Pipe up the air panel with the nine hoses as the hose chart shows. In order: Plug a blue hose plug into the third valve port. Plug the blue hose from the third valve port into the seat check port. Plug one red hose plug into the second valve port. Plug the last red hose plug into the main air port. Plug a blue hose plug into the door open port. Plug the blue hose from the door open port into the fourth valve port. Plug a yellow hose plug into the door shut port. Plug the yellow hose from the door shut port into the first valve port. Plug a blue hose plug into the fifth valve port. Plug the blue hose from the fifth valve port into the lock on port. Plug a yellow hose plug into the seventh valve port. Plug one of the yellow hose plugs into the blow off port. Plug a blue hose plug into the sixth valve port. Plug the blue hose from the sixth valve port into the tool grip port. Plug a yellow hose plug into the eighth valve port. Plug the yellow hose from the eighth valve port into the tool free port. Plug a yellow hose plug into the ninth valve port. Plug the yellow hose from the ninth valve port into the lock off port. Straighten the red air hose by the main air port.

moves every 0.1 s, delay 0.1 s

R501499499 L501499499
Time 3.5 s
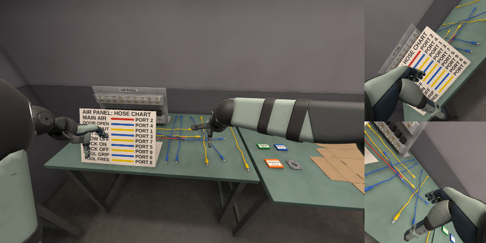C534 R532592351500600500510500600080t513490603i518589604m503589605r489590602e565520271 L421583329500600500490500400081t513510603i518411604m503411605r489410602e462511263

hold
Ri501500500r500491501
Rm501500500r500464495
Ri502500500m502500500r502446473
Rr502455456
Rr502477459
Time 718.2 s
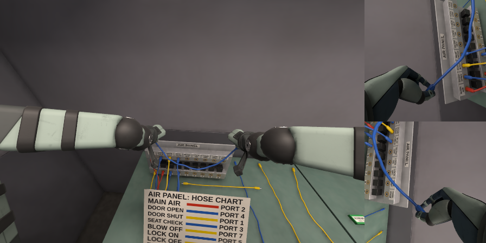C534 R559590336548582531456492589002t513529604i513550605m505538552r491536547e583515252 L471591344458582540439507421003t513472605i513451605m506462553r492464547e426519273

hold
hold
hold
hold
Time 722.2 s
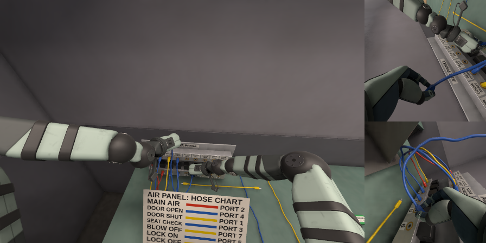C534 R515663347493595530402488514002t514529605i513550605m505538552r491536547e580569295 L490594343482565574407513466003t512472604i513451605m506462553r492464547e419526278

R485523503499494500500 L507511498501506500500
R486521503499495500500 L506509498501505499500
R488517502500496500500 L505508498500504499500
R491511501500497500500 L504506498500503500500
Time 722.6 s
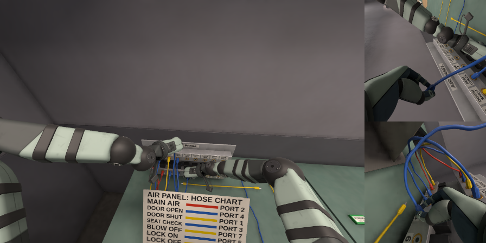C534 R509673349490595528401487506002t514528605i513550605m505538552r491536547e573579297 L492598342488564576405514474003t512472604i513451605m506462553r492464547e417531281

R495507500500498500500 L503504498e498508506
R498503500 L503501498501501500500
hold
R500499499
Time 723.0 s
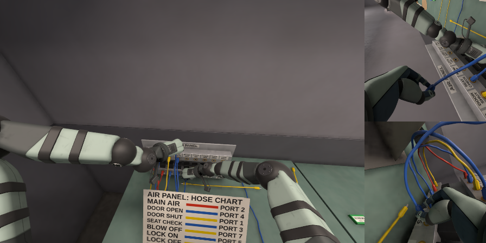C534 R507675349489595528401487504002t514528605i513550605m505538552r491536547e570583298 L493600342490563577404514476003t512472604i513451605m506462553r492464547e416533283

Rt500511496 Lt503489496
hold
R501499500502500500500
hold
R502500500503500499500
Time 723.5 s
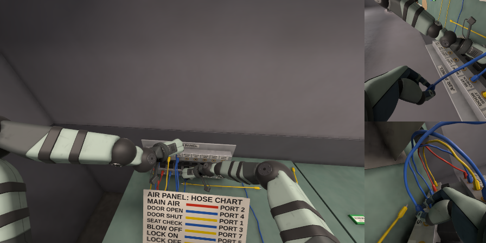C534 R507675349489595528401487504002t513529604i513550605m505538552r491536547e570584298 L494600342490563577404514476003t514472604i513451605m506462553r492464547e416533284

R501500500503500499500
R501500500
R501499500
R501499501
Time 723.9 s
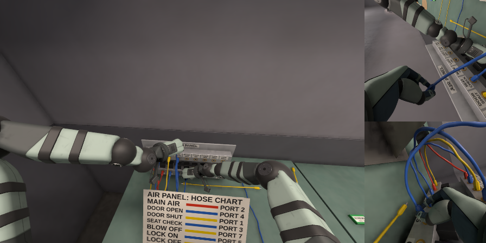C534 R507676350490594532401488503002t513529604i513550605m505538552r491536547e570583298 L494600342490564577404514476003t514472604i513451605m506462553r492464547e416533284

hold
R500499501
R500499501
R500499501
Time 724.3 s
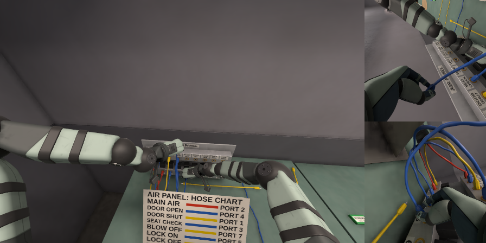C534 R507676351490594532401488503002t513529604i513550605m505538552r491536547e569584298 L494600342490563577404514476003t514472604i513451605m506462553r492464547e416533284

hold
R501499500 Lt501490497
hold
hold
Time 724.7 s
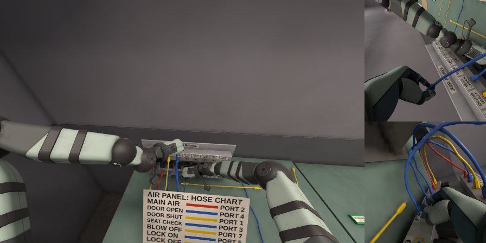C534 R507676352490594531401488503002t513528604i513550605m505538552r491536547e569584298 L494600342490563577404514476003t514472604i513451605m506462553r492464547e416533284

hold
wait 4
R500499500501500500500
R500498500503500500500
R501498500505500500500
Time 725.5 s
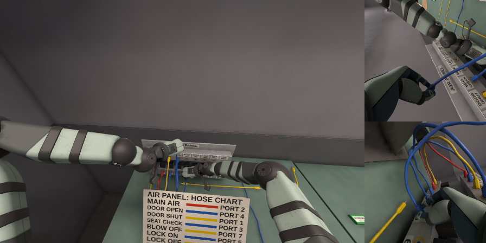C534 R507676352490594532401488503002t514528604i513550605m505538552r491536547e569584298 L494600343490563577404514476003t514472604i513451605m506462553r492464547e416533284

R501498500506500500500
R501498500506500500500
R501497500506500500500
R501497500506500500500
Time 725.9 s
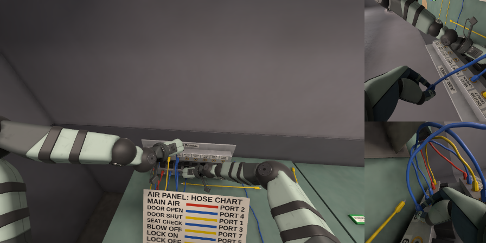C534 R507675352490592538401488502002t514528604i514550605m505538552r491536547e570584298 L494600343490563577404514476003t514472604i513451605m506462553r492464547e416533284

R500497500506500500500
R500498500505500500500
hold
hold
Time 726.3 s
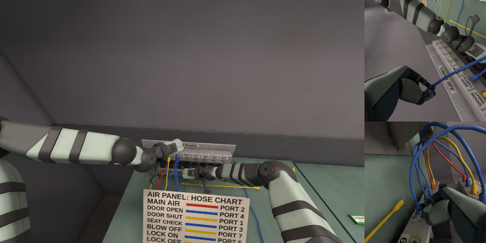C534 R507675352490588545401488501002t514528604i514550605m505538552r491536547e571583298 L494600343490563577404514476003t514472604i513451605m506462553r492464547e416533284

hold
Rt499514495i502486495m500500501
Rt500524490i504477489r500499501
Rt502532484i506470483
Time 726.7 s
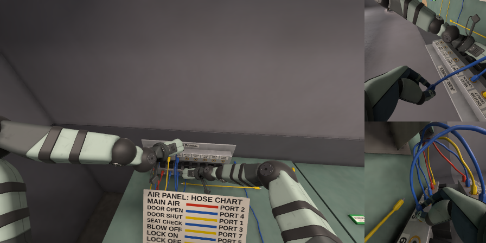C534 R507675352490588546401488501002t514529604i513549605m505538553r491536547e571583298 L494600343490563577404514476003t514472604i513451605m506462553r492464547e416533284

hold
Lt500490497
Ri506470482r500501499
R501498501
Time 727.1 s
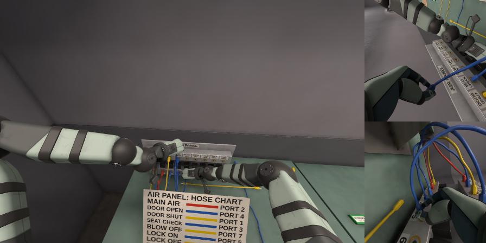C534 R507675352490588546401488501001t514530604i513549605m505538553r491536548e571583298 L494600343490563577404514476003t513472604i513451605m506462553r492464547e416533284

R501498502
hold
R500499503
R501499503
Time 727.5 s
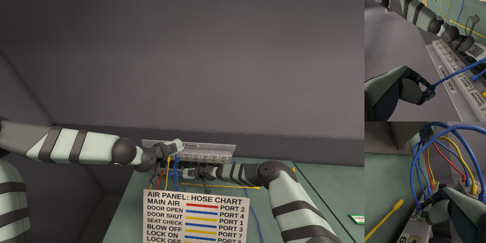C534 R507675352490588545401488501001t514530604i514549605m505538553r491536547e571583298 L494600343490563577404514476003t513472604i513451605m506462553r492464547e416533284

R501498504
R502498504
R501499504
R502499504
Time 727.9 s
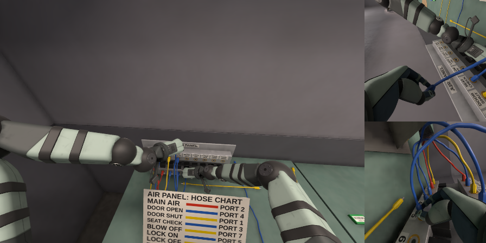C534 R507675353489588545401488501001t515530604i514549605m505538553r491537547e570584298 L494600343490563577404514476003t513472604i513451605m506462553r492464547e416533284

R502499504
R502499505
R502499506
R503499506t500531484
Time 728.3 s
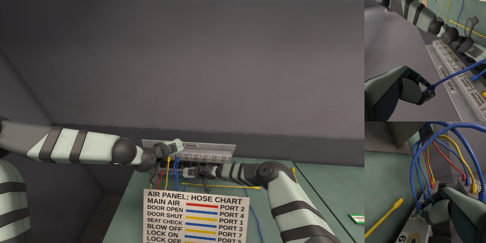C534 R507675354489589545401488501001t515530604i514549605m505538553r491537547e570584299 L494600343490563577404514476003t513472604i513451605m506462553r492464547e416534284

R503499507
hold
R503499508
hold
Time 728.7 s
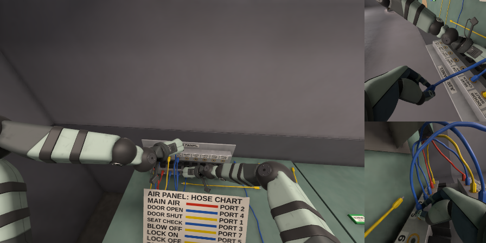C534 R508675355489589545401487501001t515530604i514549605m505538553r491537547e570584299 L494600343490563577404514476003t513472604i513451605m506462553r492464547e416534285

R503499508
R503500509
R503500509
R504500510
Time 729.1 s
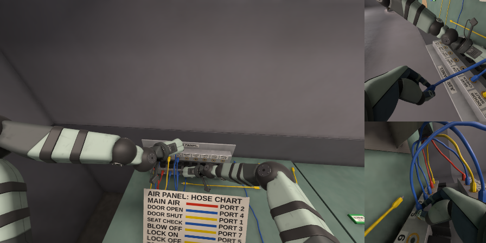C534 R508675355489589545401487500001t516530604i514549605m505538553r491537547e570585299 L494600343490563577404514476003t513472604i513451605m506462553r492464547e416534285

hold
Rt502531483
hold
hold
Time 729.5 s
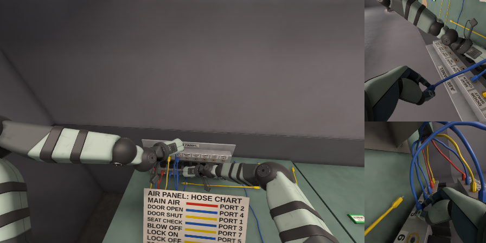C534 R508675356489589545401487500001t516530604i514549605m505538553r491537547e570585300 L494600344490563577404514476003t513472604i513451605m506462553r492464547e416534286

hold
R504500509
hold
R504499510
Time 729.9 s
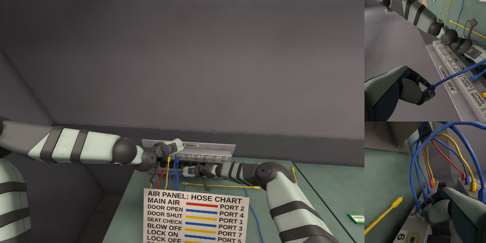C534 R508675356489589545401487500001t517530604i514549605m505538553r491537547e569585300 L494600344490563577404514476003t513472604i513451605m506462553r492464547e416534285

R505499510
hold
R505500510
hold
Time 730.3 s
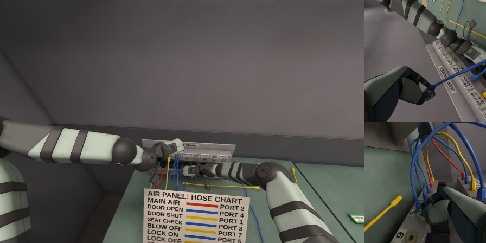C534 R508674357489589545401487500000t518531604i514550605m505538553r491537547e570585299 L494600343490563577404514476003t512472604i513451605m506462553r492464547e417534285

Lt503490497
hold
hold
hold
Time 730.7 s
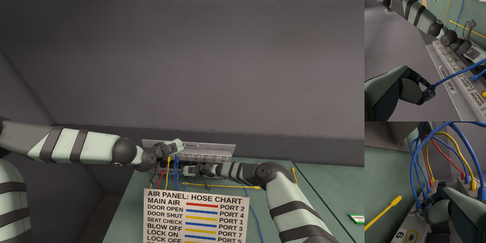C534 R508674357489589545401487500000t518531604i514550605m505538553r491537547e570585299 L494600343490563577404514476003t514473604i513451605m506462553r492464547e417534285

hold
hold
hold
Lt500489497
